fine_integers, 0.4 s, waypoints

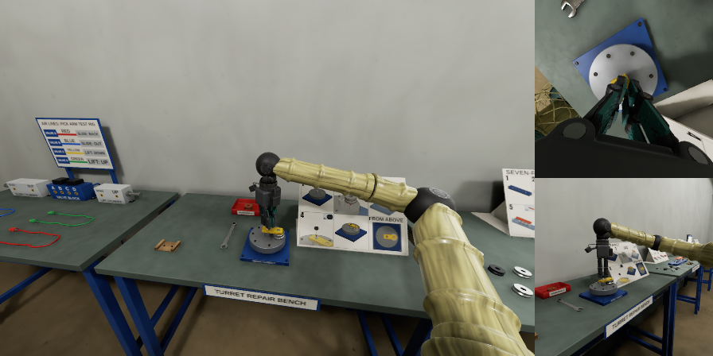R 685 -213 119, 1 1 -100, 32 -95 -1, 6. Base. Camera 138 -30 533, 88 -29 -37, -32 -95 0
68459,-21304,11862,-30913,-5162,-154,635,0,0,0

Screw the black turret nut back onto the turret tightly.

68522,-21115,11662,-30913,-5128,-154,0,17,3,0
